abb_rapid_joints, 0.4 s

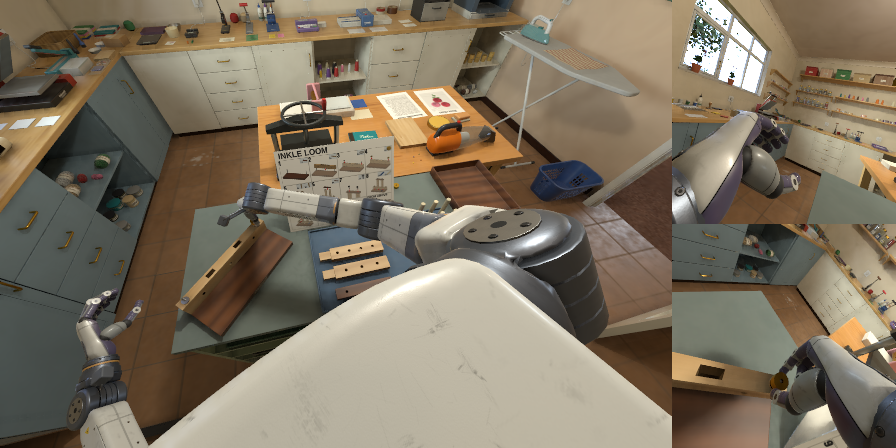R joints 41 18 -54 74 18 -59 43, 650 -96 957, 1 1 -100, 100 8 1, 12, tips 15 28 125, 16 65 126, 6 44 66, -10 42 59, -22 41 54. L joints -1 10 15 78 -56 36 116, 580 290 1007, 68 -67 -31, -70 -46 -55, 46, tips 15 -16 124, 20 -77 125, 4 -77 125, -13 -78 121, -28 -80 109. Torso joints 911. Base. Camera 106 -44 1611, 45 -34 -83, -61 -79 0
T_ROB_R: MoveAbsJ [41.1,18.5,-54.3,73.5,18.1,-59.1,43.0], vmax, fine, tool0;
T_ROB_R: g_MoveTo 11.8;
T_ROB_R: Set_thumb [15.3,27.9,124.9];
T_ROB_R: Set_index [15.6,65.4,125.5];
T_ROB_R: Set_middle [6.3,44.0,66.4];
T_ROB_R: Set_ring [-9.9,41.9,59.0];
T_ROB_R: Set_little [-21.6,41.0,53.5];
T_ROB_L: MoveAbsJ [-1.0,9.5,15.3,77.7,-56.3,35.6,115.5], vmax, fine, tool0;
T_ROB_L: g_MoveTo 46.1;
T_ROB_L: Set_thumb [15.0,-16.2,124.3];
T_ROB_L: Set_index [20.5,-77.1,125.5];
T_ROB_L: Set_middle [3.8,-77.4,125.0];
T_ROB_L: Set_ring [-12.7,-77.7,121.2];
T_ROB_L: Set_little [-27.5,-80.2,108.8];
Set_torso [911.3];
Set_base [0.0,0.0,0.0];

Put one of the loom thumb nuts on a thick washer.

T_ROB_R: MoveAbsJ [41.1,18.4,-54.3,73.4,18.1,-59.0,43.0], vmax, fine, tool0;
T_ROB_R: g_MoveTo 18.4;
T_ROB_R: Set_thumb [10.2,23.7,124.9];
T_ROB_R: Set_index [20.5,69.6,125.6];
T_ROB_R: Set_middle [6.3,43.8,70.0];
T_ROB_R: Set_ring [-9.9,41.8,61.7];
T_ROB_R: Set_little [-21.8,40.9,56.2];
T_ROB_L: g_MoveTo 46.3;
T_ROB_L: Set_thumb [14.9,-16.3,124.3];
T_ROB_L: Set_middle [3.8,-77.7,125.2];
T_ROB_L: Set_ring [-12.8,-77.4,121.2];
T_ROB_L: Set_little [-27.8,-79.9,109.6];
Set_base [0.0,0.1,0.0];
